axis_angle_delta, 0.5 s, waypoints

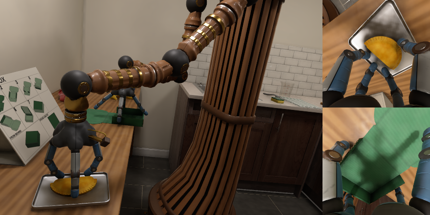R 517 -81 877, 0 0 -100, -25 -97 0, 195, tips 0 -109 179, 145 0 158, 0 109 179, -140 0 163. L 748 493 870, 0 -4 -100, -5 100 -4, 79, tips 0 91 179, 37 0 179, 0 -8 177, -38 0 179. Camera 733 1163 1297, -33 -90 -28, -94 30 13

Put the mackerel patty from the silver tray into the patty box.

right position: -0.1 -0.1 0.0; rotation: -0.56 -0.77 0.31 0.1; gripper: 16.6; thumb: 0.0 1.1 0.2; index: -0.6 0.0 0.5; middle: 0.0 -1.7 0.3; ring: -0.2 0.0 -0.2
left position: 0.0 0.0 0.0; gripper: 8.0; thumb: 0.0 0.0 0.0; index: 0.0 0.0 0.0; middle: 0.0 0.0 0.0; ring: 0.0 0.0 0.0
